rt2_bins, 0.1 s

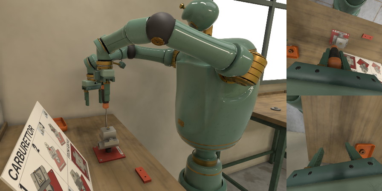R 536 -260 158, 0 0 -100, 86 51 0, 70. L 492 -31 240, 0 0 -100, -21 98 0, 29. Base. Camera 554 780 444, -26 -94 -23, -96 26 3

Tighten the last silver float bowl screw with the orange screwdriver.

0 128 128 128 128 128 128 93 128 128 126 128 128 151 255 128 128 128
